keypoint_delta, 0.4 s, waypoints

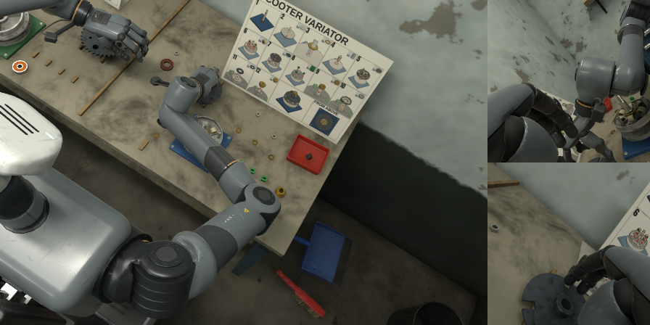R 53 1066 677, 9 98 15, 50 -17 85, 79, tips 17 -1 124, 28 94 125, 6 95 125, -13 40 66. L -135 920 668, 52 84 -13, -82 54 21, 31, tips 17 -23 123, 26 -70 124, 6 -71 125, -15 -71 121. Base. Camera 1106, 16 91 38, 99 -17 0

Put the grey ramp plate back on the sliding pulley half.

R501516500502499504497500496t500500500i500500500m500500500r500500500 L500500500504498499496502501t500500500i500501500m500500500r500500500
